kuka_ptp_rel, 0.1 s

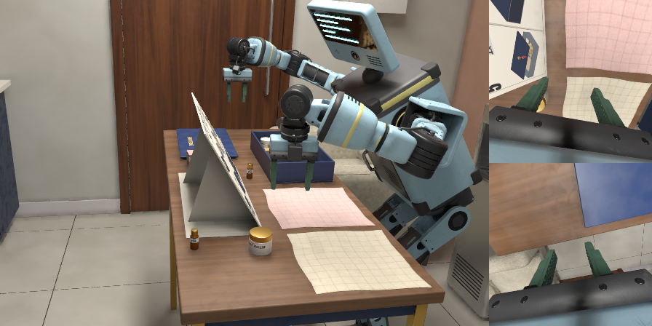R joints 143 61 -93 90 -80 105 -60, 525 -407 137, 0 0 -100, 100 -1 0, 48. L joints 134 62 -81 85 -86 109 -76, 531 442 125, -1 -1 -100, -99 17 0, 73. Torso joints 321. Base. Camera 859 1498 589, -18 -92 -35, -98 18 4

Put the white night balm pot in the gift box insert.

L: PTP_REL {A1 -0.38, A2 -0.90, A3 -0.26, A4 -3.42, A5 -1.20, A6 -0.41, A7 -2.79}
L: GRIP(76.9)
